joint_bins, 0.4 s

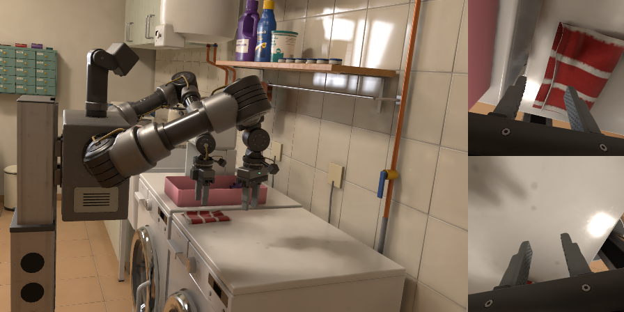R joints 123 22 -115 107 -70 26 48, 505 -168 973, 0 0 -100, -82 -58 0, 41. L joints 120 14 -117 121 -59 16 20, 433 113 908, 0 0 -100, 10 -99 0, 53. Torso joints 636. Base. Camera -46 -1429 1375, 35 92 -18, 94 -34 8

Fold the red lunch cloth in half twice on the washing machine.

128 128 128 128 128 128 128 95 127 123 132 137 130 124 137 104 128 128 128 128
